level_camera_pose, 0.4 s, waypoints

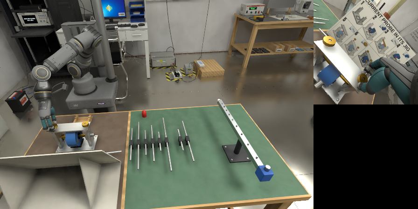R -449 505 543, 1 100 1, 14 1 -99, 20, tips 12 23 104, 18 56 105, 4 55 105. Base. Camera 637, -1 60 80, 100 2 0
R388626386501600501514501401020t500500500i500500500m500500500 B500500500

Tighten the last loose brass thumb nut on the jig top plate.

R388626385501600500431501427006t503511498i499492498m500498500
